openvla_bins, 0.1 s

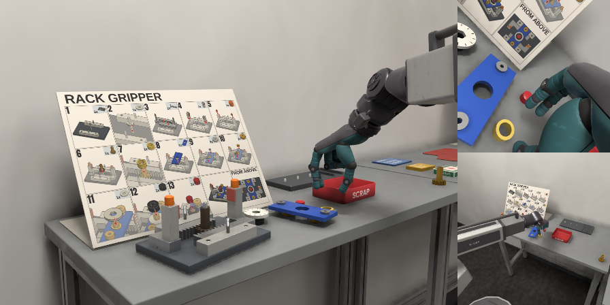R 218 69 905, 0 99 16, -74 -11 67, 41, tips 15 20 122, 24 76 123, 6 76 122, -8 31 75, -18 32 68. Camera 280, -1 -99 -16

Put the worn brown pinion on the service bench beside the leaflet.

128 128 128 128 128 128 114 128 128 128 128 128 128 128 128 128 128 128 128 128 129 129
